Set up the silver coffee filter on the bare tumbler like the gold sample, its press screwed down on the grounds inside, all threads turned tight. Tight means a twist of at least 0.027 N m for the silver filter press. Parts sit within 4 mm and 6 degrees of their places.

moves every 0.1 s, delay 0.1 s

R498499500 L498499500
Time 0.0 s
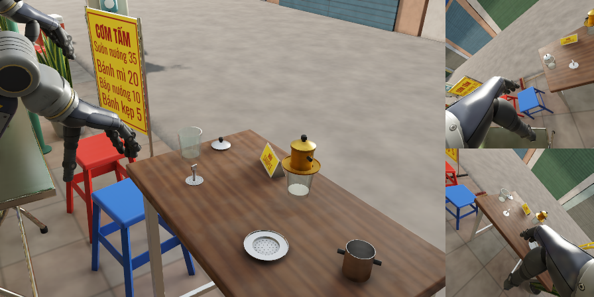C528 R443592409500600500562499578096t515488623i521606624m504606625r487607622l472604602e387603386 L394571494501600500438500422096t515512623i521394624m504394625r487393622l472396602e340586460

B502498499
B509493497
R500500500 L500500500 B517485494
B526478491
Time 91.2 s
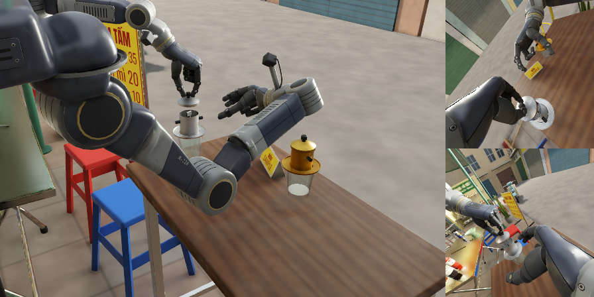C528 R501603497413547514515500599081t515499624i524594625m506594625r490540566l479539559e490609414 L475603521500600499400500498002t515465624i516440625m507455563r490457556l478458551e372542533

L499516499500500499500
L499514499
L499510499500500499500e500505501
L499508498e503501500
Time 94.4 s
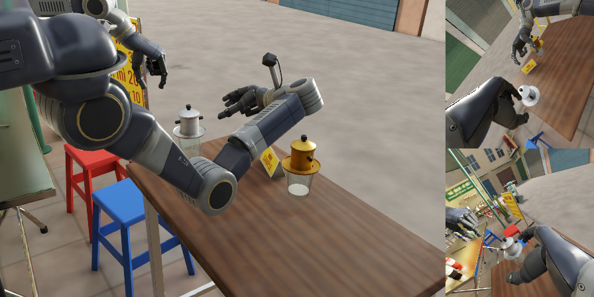C528 R501603497413547514515500599081t515499624i524594625m506594625r490540566l479539559e491609414 L451594516502600499400502497017t515476624i515430626m507457574r490460566l479461560e347544525

hold
hold
hold
hold
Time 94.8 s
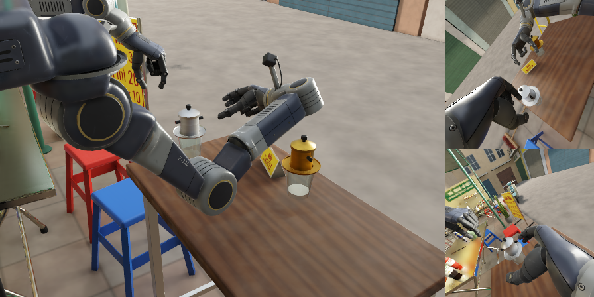C528 R501603497413547514515500599081t515499624i524594625m506594625r490540566l479539559e491609414 L451594516502600499400502497017t515476624i515430626m507457574r490460566l479461560e347544525

done
